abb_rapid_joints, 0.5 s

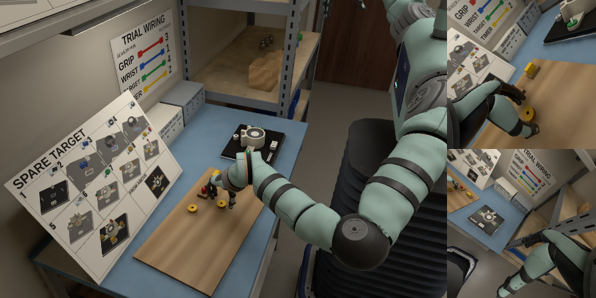R joints 119 83 -54 132 -104 134 -135, 267 -182 434, -34 7 -94, 92 -19 -34, 81, tips 13 -10 103, 18 89 104, 3 90 105. L joints 30 64 -38 107 66 -58 39, 489 275 33, 0 0 -100, -92 39 0, 48, tips 13 -8 104, 20 -69 106, 5 -68 105. Torso joints 256. Base. Camera 274 894 712, 26 -75 -61, -95 -32 0
T_ROB_R: MoveAbsJ [119.4,83.0,-54.0,131.8,-104.1,133.7,-135.3], vmax, fine, tool0;
T_ROB_R: g_MoveTo 80.6;
T_ROB_R: Set_thumb [12.6,-10.4,103.3];
T_ROB_R: Set_index [17.8,89.1,104.2];
T_ROB_R: Set_middle [3.4,89.6,105.2];
T_ROB_L: MoveAbsJ [30.4,63.9,-38.4,107.4,65.7,-58.2,39.4], vmax, fine, tool0;
T_ROB_L: g_MoveTo 48.1;
T_ROB_L: Set_thumb [12.9,-7.8,104.4];
T_ROB_L: Set_index [19.7,-69.3,105.6];
T_ROB_L: Set_middle [5.2,-67.7,105.5];
Set_torso [255.6];
Set_base [0.0,0.0,0.0];

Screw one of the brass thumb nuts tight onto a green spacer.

T_ROB_R: Set_thumb [12.6,-10.2,103.3];
T_ROB_R: Set_index [17.8,89.0,104.3];
T_ROB_R: Set_middle [3.4,89.4,105.3];
T_ROB_L: MoveAbsJ [29.7,63.0,-38.8,106.3,64.4,-57.0,38.6], vmax, fine, tool0;
T_ROB_L: g_MoveTo 40.0;
T_ROB_L: Set_thumb [12.9,-14.6,104.0];
T_ROB_L: Set_index [19.7,-66.2,105.5];
T_ROB_L: Set_middle [5.1,-63.0,104.8];
